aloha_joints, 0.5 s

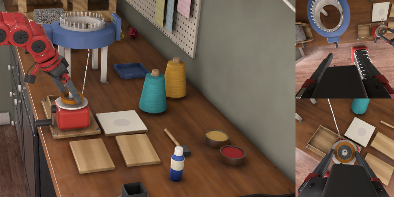R joints 5 7 -28 22 -41 -27 -25, 644 47 117, 45 21 -87, 42 -91 -1, 70. L joints 72 38 -31 5 23 -39 -2, 609 373 402, 0 0 -100, 0 -100 0, 80. Torso joints 854. Camera 386 -1282 756, 33 84 -43, 94 -33 7
[1.262, 0.655, -0.535, 0.084, 0.396, -0.689, -0.030, 1.00, 0.090, 0.124, -0.487, 0.377, -0.720, -0.478, -0.443, 0.87, 0.854]

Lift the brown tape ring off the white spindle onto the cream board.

[1.262, 0.655, -0.535, 0.084, 0.396, -0.689, -0.030, 1.00, 0.012, 0.147, -0.495, 0.412, -0.773, -0.529, -0.456, 0.70, 0.854]
